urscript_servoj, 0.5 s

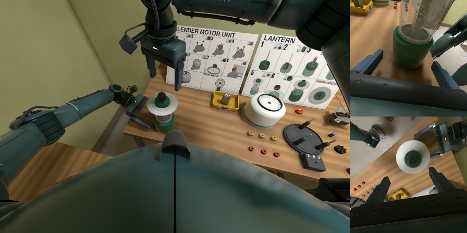R joints 102 10 -89 89 -79 93 117, 428 31 283, 0 0 -100, 61 79 0, 88. L joints 53 28 -75 50 136 -83 68, 458 96 40, -38 -85 -37, -91 41 0, 110. Torso joints 414. Base. Head 0 55. Camera 101 0 551, 57 0 -82, 0 -100 0
servoj([1.7746, 0.1659, -1.5584, 1.5450, -1.3729, 1.6179, 2.0419]) # right
rq_move(51) # right
servoj([0.9248, 0.4939, -1.3140, 0.8769, 2.3738, -1.4505, 1.1815]) # left
rq_move(0) # left
set_torso([0.414])
set_base([0.000, 0.000, 0.0000])
set_head([-0.0006, 0.9594])

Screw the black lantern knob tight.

servoj([1.7899, 0.3612, -1.5048, 1.7650, -1.3404, 1.6700, 1.7565]) # right
rq_move(32) # right
servoj([0.9254, 0.6501, -1.2878, 1.0118, 2.3969, -1.4113, 1.2378]) # left
